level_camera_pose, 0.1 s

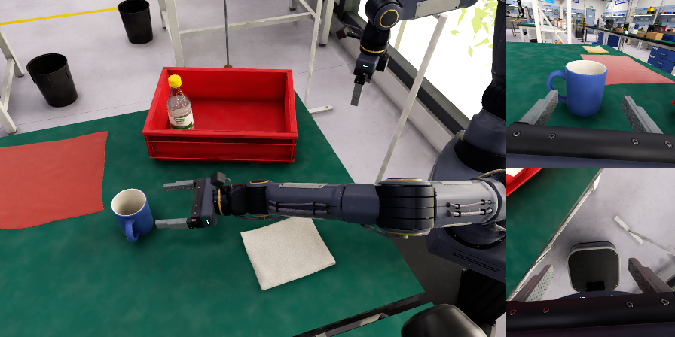R 308 639 868, 0 100 0, 46 0 89, 110. L -196 719 526, -99 15 2, 2 0 100, 94. Camera 791, 1 75 67, 100 -1 0
R577660467500600500546500589110 L451680381401515502502500600094

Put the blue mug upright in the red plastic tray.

L448682380401517501501500600094
